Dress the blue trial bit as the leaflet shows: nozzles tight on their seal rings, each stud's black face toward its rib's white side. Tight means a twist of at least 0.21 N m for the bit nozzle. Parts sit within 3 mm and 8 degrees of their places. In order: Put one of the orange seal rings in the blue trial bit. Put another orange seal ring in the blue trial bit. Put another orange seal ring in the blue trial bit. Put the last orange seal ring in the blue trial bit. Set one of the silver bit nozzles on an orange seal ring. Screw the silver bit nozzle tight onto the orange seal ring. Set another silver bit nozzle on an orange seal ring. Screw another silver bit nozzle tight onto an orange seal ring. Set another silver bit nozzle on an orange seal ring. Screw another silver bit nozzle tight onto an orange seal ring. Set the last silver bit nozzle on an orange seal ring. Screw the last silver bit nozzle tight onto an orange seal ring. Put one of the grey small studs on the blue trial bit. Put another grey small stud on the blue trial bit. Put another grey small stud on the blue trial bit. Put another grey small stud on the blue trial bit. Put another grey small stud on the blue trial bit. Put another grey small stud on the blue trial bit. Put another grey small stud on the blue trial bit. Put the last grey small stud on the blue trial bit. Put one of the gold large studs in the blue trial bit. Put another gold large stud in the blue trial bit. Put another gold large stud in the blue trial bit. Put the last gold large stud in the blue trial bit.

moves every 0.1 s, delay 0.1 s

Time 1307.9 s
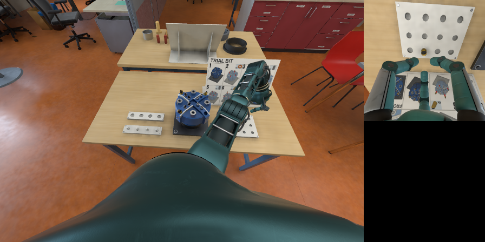C558 R599640361500600500414500552030t500477652i520511653m480512652e547588316

R500524500e500525500
R500523500e500524500
R500519500e500523500
R500511500
hold
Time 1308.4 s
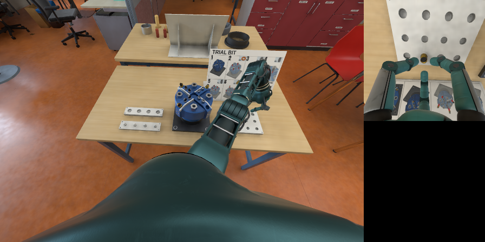C558 R599639361500600500414500552030t500477652i520511653m480512652e547588316

hold
hold
hold
hold
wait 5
R500503500
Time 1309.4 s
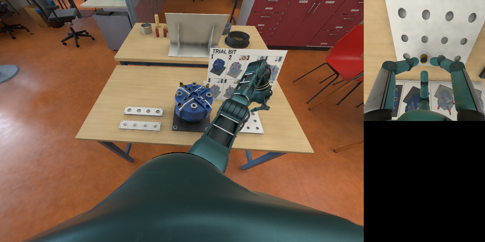C558 R599639361500600500414500552030t500477652i520511653m480512652e547588316

R501506500
R501509500
R501510500
R500511500
R500512500
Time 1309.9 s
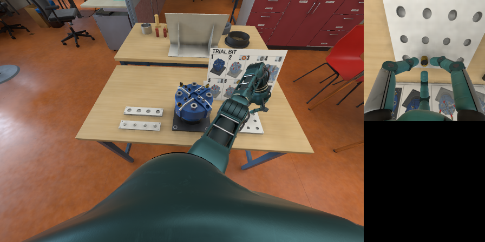C558 R600643361500600500414500552030t500477652i520511653m480512652e547588316

R500510500
R500508500
R500506500
R500505500
R500504500
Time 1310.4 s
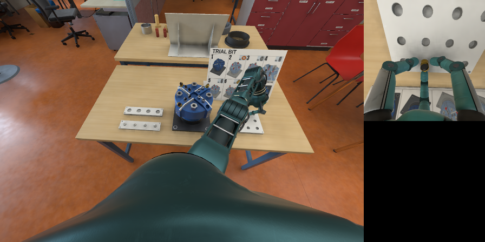C558 R600647361500600500414500552030t500477652i520511653m480512652e547589316

hold
hold
R499501500
hold
hold
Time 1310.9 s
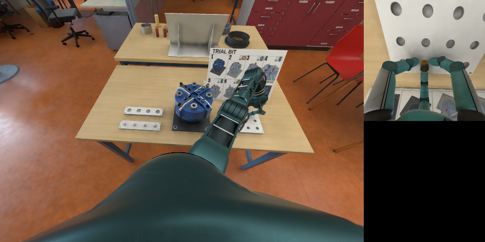C558 R600648361500600500414500552029t500477652i520511652m480512652e547589316

R500500500
hold
Rt500505500i496498500m504498500
hold
Rt500505500i496497500m504498500
Rt500505500i496497500m504498500
Rt500505500i496498500m504498500
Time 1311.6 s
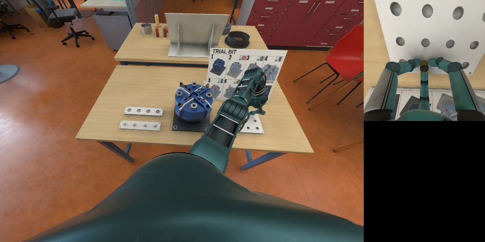C558 R600648361500600500414500552019t500483652i515509653m484509652e547588316

Rt500502500i496497500m504498500
Ri498499499m501499499
R500500500t500505497i493496496m506496496
R500497500t500510495i488493493m511493493
R500491500t500512494i486492492m514492492e499494500
R500484500t500511495e500486500
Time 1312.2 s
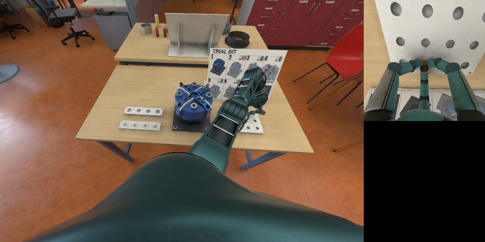C558 R600647361500600500414500552014t500485652i513508652m486508652e547588316

R500479500m513493493e500481500
R500476500e500481500
R500476500e500482500
R500479500e499482500
R499481500e499482500
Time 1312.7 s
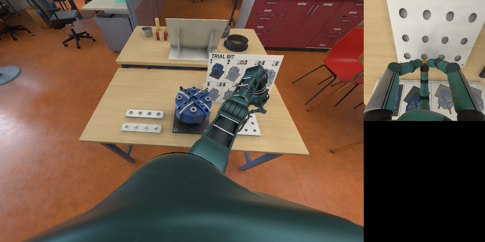C558 R600645361500600500414500552014t500485652i513508652m486508652e547587316

R499482500e499482500
R500482500e500482500
R500482500e500482500
R500482500e500482500
R500481500e500482499
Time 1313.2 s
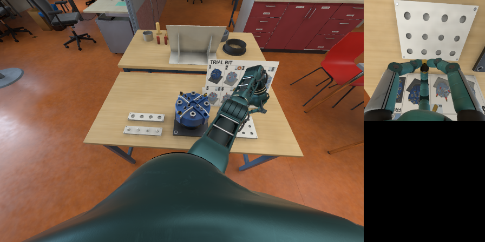C558 R600645361500600500414500552014t500485652i513508652m486508652e547588316

R500481500e500482499
R500482500e500483499
R500483500e500483500
R500484500e500484499
R500485500e500484499
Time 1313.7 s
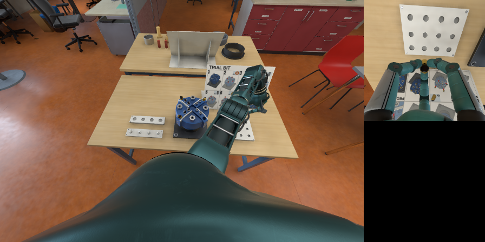C558 R600645361500600500414500552014t500485652i513508652m486508652e547587316

R500483500e499484499
R500483499e499484499
R500481500e500482499
R499483500e500482500
R499482500e499482500
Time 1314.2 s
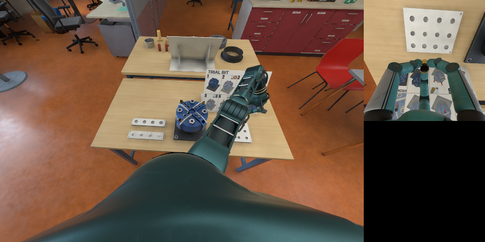C558 R600645361500600500414500552014t500485652i513508652m486508652e547588316

R500482500e499481499
R500481500e500481500
R500482500e500482500
R500482500e500483500
R500482500e500483499
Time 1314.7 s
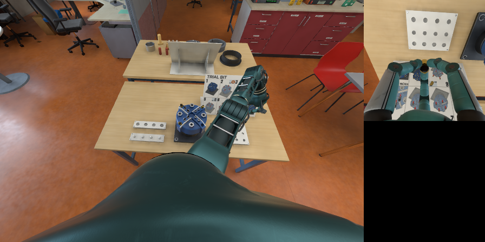C558 R600645361500600500414500552014t500485652i513508652m486508652e547588316

R500481500e500483499
R500484499e500483499
R500482499e500482499
R500481500e499480499
R500481500e500481500
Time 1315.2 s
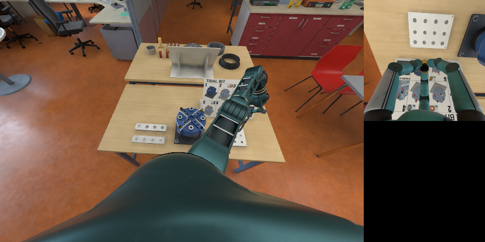C558 R600646361500600500414500552014t500485652i513508652m486508652e547588316

R499486500e499482500
R499490500e499486500
hold
R500499500
hold
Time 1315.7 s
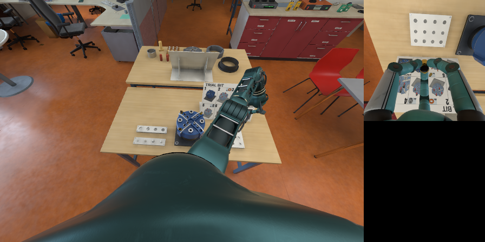C558 R599647361500600500414500552014t500485652i513508652m486508652e547589316

hold
hold
R500501501503503500500
R501504503506508500500
R501508504509512500500
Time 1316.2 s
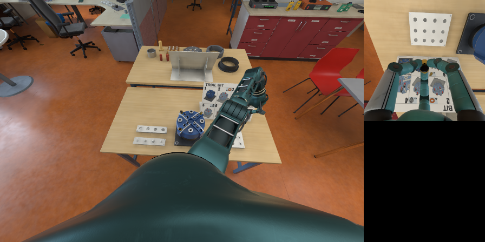C558 R600648362500600504417498556014t500486652i513508652m486508652e547590315

R501509505510514499500
R501510504511515499500i486492492m512493494
R502509504511516500500
R502509504511516500500
R502508504511516500500
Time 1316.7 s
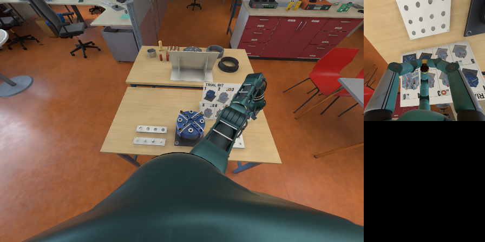C558 R601653365503598520432487573014t500486652i513508652m486508652e547595313

R501509504511516501500
R500509504511516501500
R500508504511516501500
R499507503510516501500
R500507502510517501500
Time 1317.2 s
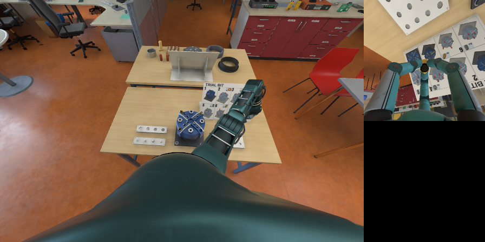C558 R601657367512592538458470586014t500486652i513508652m486508652e547603308

R500507502510516501500
R500508502510516501500
R498507502510516501500
R497507501510517502500
R497506501510517502500
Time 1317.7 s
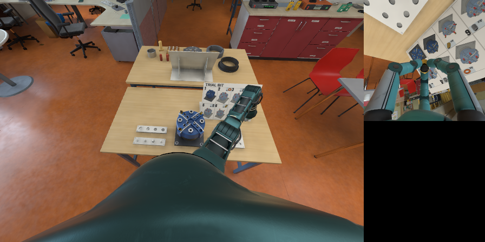C558 R601661369523584549485454587014t500486652i513508652m486508652e544610304

R498505501509516502500
R497505500509516503500
R497505500509517503500
R496506499509517503500
R495505499509516503500
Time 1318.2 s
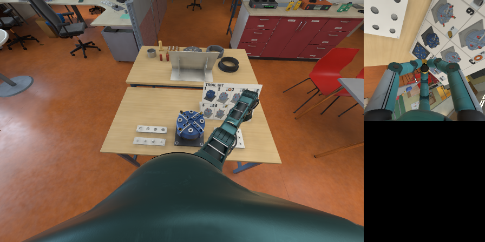C558 R600664369535577553512440579014t500486652i513508652m486508652e541616301

R495504497509516503500
R495503496509517504500
R495503497509517504500
R494504497509517504500
R494503496509516504500
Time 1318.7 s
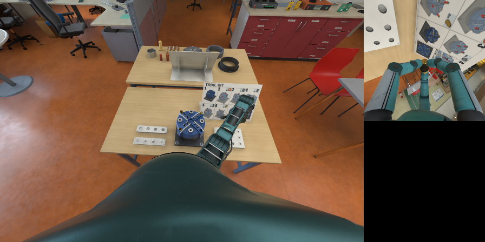C558 R598666368547571552538431561014t500486652i513508652m486508652e538622297

R494503495509516505500
R494502495508516505500
R493502494508516506500
R493501494508516506500
R493501493508517506500
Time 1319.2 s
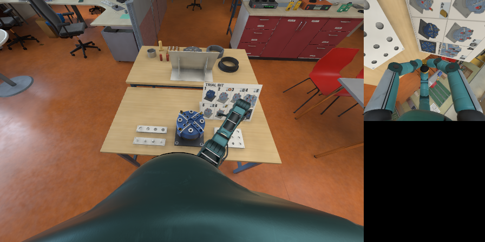C558 R595667365554569548559428537014t500486652i513508652m486508652e534627292

R492501494508517506500
R491501495508516507500
R491500495508516508500
R491499494508516508500
R491500493507516508500
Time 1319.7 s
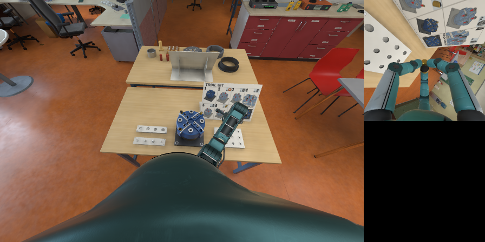C558 R591668362559570540574433507014t500486652i513508652m486508652e531631288

R491499492507515508500
R490500492507515508500
R489499492507515509500
R488499493507515510500
R489498492507515510500
